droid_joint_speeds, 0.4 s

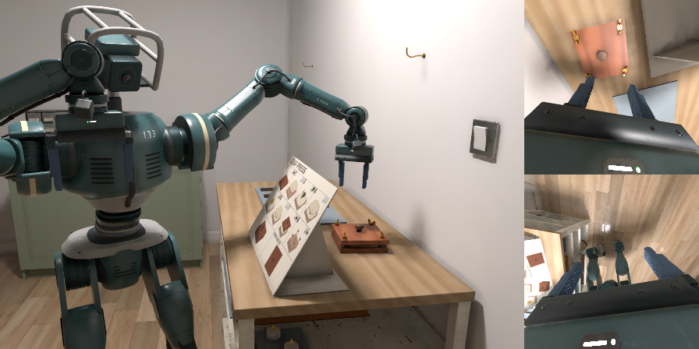R joints 107 32 -70 100 -69 115 -105, 397 -125 334, 0 0 -100, 0 -100 0, 110. L joints 8 128 -45 84 -44 67 -88, 264 651 192, 0 0 -100, -81 -59 0, 60. Torso joints 367. Base. Camera 1178 -250 516, -83 51 -23, 53 85 0

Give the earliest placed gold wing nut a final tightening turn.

done
